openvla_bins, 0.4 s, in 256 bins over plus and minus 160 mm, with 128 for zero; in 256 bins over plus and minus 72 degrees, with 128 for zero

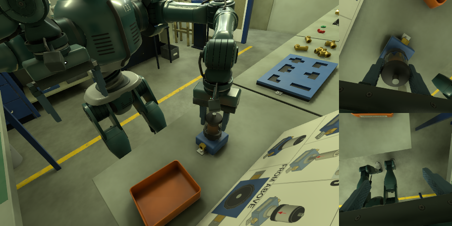R -213 -25 413, 10 75 65, -69 52 -49, 110. L 130 30 506, 10 75 65, -87 -25 42, 51. Base. Camera 455, -10 -75 -65

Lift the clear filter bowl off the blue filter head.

146 130 132 128 128 128 234 126 112 116 128 128 128 95 128 128 128
